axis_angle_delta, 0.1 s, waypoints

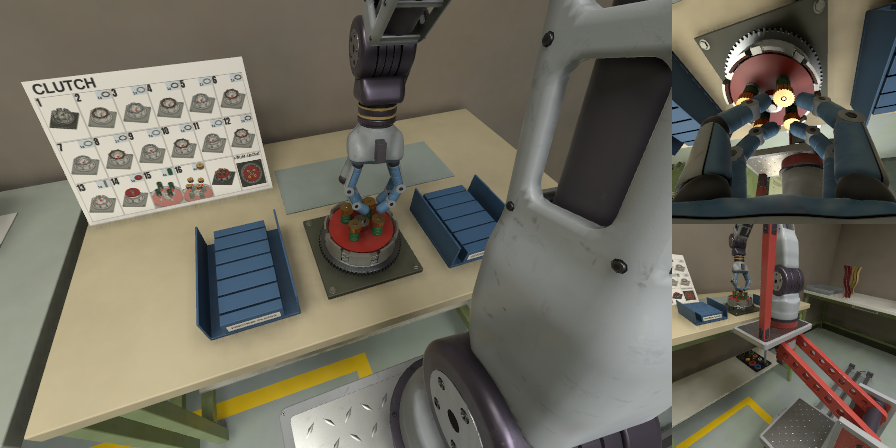R 636 -25 983, -21 5 -98, -24 -97 0, 27, tips 19 -21 146, 18 21 147, -18 14 144, -18 -14 144. Base. Head -19 49. Camera 287 165 1374, 62 -21 -76, -32 -95 0

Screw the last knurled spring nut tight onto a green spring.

position: 0.1 -1.2 0.1; rotation: 0.00 0.00 1.00 44.1; gripper: 2.7; thumb: 0.0 0.0 0.0; index: 0.0 -0.1 0.0; middle: 0.0 0.6 0.2; ring: 0.0 -0.6 0.2
base: 0.0 0.0 0.0
head: -0.3 0.0
